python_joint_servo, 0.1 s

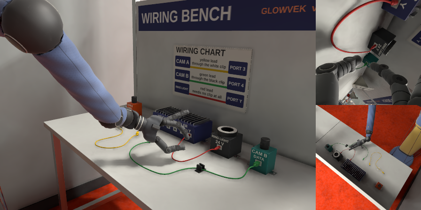R joints 50 70 -98 96 26 -56 66, 782 -703 89, 75 -51 -42, 58 20 79, 76, tips 0 -28 177, 15 127 155, -15 15 178. Torso joints 929. Base. Camera 75 -1364 518, 63 73 -28, 76 -65 1
arm.servo_j([0.874, 1.226, -1.719, 1.673, 0.459, -0.971, 1.158])
arm.gripper.move(0.076)
arm.move_thumb(0.000, -0.028, 0.177)
arm.move_index(0.015, 0.127, 0.155)
arm.move_middle(-0.015, 0.015, 0.178)
torso.move(0.929)
base.move(0.000, 0.000, 0.000)

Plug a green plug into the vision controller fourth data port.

arm.servo_j([0.873, 1.226, -1.718, 1.669, 0.454, -0.966, 1.163])
arm.gripper.move(0.077)
arm.move_thumb(0.000, -0.029, 0.176)
base.move(-0.007, 0.040, 0.000)
